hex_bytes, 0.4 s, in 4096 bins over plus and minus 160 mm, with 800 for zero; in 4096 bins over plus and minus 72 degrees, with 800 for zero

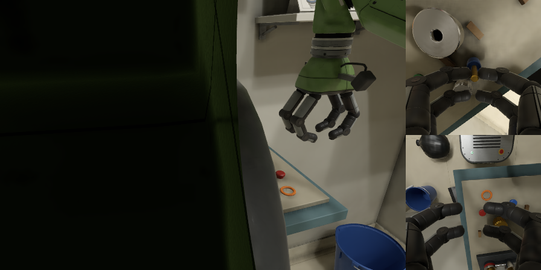R 209 199 423, 0 100 0, -97 0 -24, 26, tips 19 -21 131, 18 21 131, -18 21 130, -18 -21 130. L -63 298 367, 0 100 0, 86 0 -51, 8, tips 19 13 130, 18 -11 130, -18 -11 131, -18 11 131. Base. Camera 336, -1 41 91, 100 3 0

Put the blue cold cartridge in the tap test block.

800800800800800800CA58008008008008008008008008008008008007F980479F800800800FFF80078A7AC8008C87768008D277380072E773800800800
